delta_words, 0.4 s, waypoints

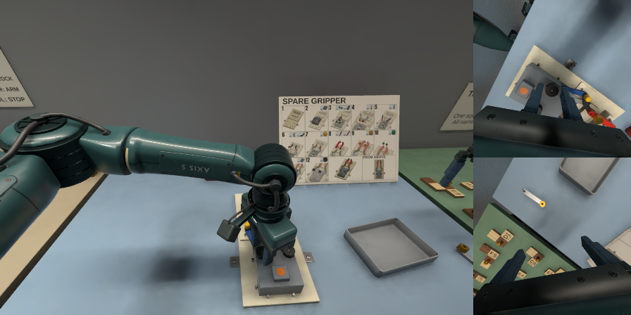R 575 312 339, 0 100 0, -85 0 53, 110. L 53 379 231, 0 100 0, -43 0 90, 34. Base. Camera 444, 0 54 84, 100 0 0

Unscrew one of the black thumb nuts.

L down 5 tipaway 0 B500500500
